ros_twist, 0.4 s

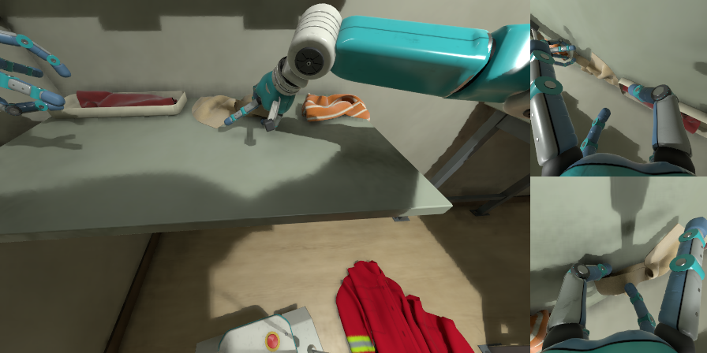R 579 -121 797, 63 24 -74, 69 27 67, 30, tips 0 -22 123, 96 0 109, 0 22 123, -94 0 110. L 539 229 901, 42 -64 -64, -36 53 -77, 40, tips 0 27 123, 96 0 108, 0 -26 123, -96 0 109. Base. Head -15 45. Camera 156 -21 1002, 68 -18 -71, -26 -97 0

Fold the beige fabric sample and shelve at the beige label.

right_twist: {linear: {x: 0.006, y: 0.000, z: 0.000}, angular: {x: 0.00, y: 0.00, z: 0.00}}
right_gripper: {position: 0.030}
right_thumb: {thumb_x: 0.000, thumb_y: 0.000, thumb_z: 0.000}
right_index: {index_x: 0.000, index_y: 0.000, index_z: 0.000}
right_middle: {middle_x: 0.000, middle_y: 0.000, middle_z: 0.000}
right_ring: {ring_x: 0.000, ring_y: 0.000, ring_z: 0.000}
left_twist: {linear: {x: 0.000, y: 0.000, z: 0.000}, angular: {x: 0.00, y: 0.00, z: 0.00}}
left_gripper: {position: 0.040}
left_thumb: {thumb_x: 0.000, thumb_y: 0.000, thumb_z: 0.000}
left_index: {index_x: 0.000, index_y: 0.000, index_z: 0.000}
left_middle: {middle_x: 0.000, middle_y: 0.000, middle_z: 0.000}
left_ring: {ring_x: 0.000, ring_y: 0.000, ring_z: 0.000}
cmd_vel: {linear: {x: 0.000, y: 0.000}, angular: {z: 0.000}}
head: {pan: 0.00, tilt: 0.00}
